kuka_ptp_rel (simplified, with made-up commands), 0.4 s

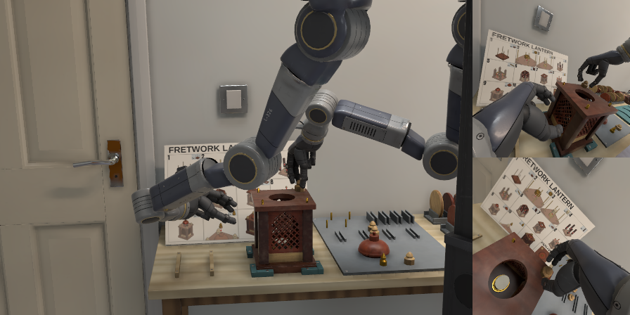R joints -9 19 -30 91 -21 -86 54, 487 -41 195, 0 0 -100, 95 -30 0, 34, tips 15 22 124, 24 71 125, 6 72 125, -10 41 65, -21 39 60. L joints 22 38 8 23 65 -93 -60, 502 165 144, -35 -80 -49, -84 51 -22, 51, tips 15 -14 125, 24 -80 126, 6 -80 126, -10 -40 66, -21 -39 59. Torso joints 771. Base. Camera -661 887 581, 82 -53 -21, -54 -84 -3

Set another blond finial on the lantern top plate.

R: PTP_REL {A1 5.75, A2 -3.02, A3 1.14, A4 5.80, A5 4.42, A6 3.56, A7 -13.84}
R: GRIP(34.1)
R: SET_ring({ring_x 0.0, ring_y -1.1, ring_z 1.0})
L: PTP_REL {A1 -0.04, A2 -0.12, A3 0.01, A4 0.25, A5 0.02, A6 -0.03, A7 0.11}
L: GRIP(51.4)
